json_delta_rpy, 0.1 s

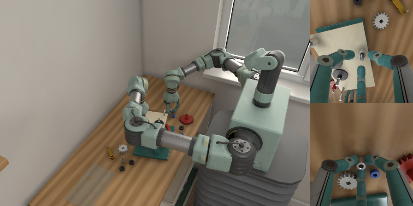R 497 -305 897, 0 0 -100, -87 50 0, 15, tips 0 -16 147, 13 7 147, -14 8 147. L 539 1 1039, 0 0 -100, 86 51 0, 31, tips 0 24 147, 21 -12 146, -20 -12 146. Base. Camera 34 899 2039, 33 -69 -64, -90 -43 0

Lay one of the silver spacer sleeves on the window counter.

{"right": {"grip": 0.15, "thumb": {"thumb_x": 0.0, "thumb_y": -1.6, "thumb_z": -0.7}, "index": {"index_x": 1.6, "index_y": 0.4, "index_z": -0.5}, "middle": {"middle_x": -1.4, "middle_y": 1.4, "middle_z": -0.8}}, "left": {"position": {"x": 0.0, "y": 0.1, "z": -3.7}}}
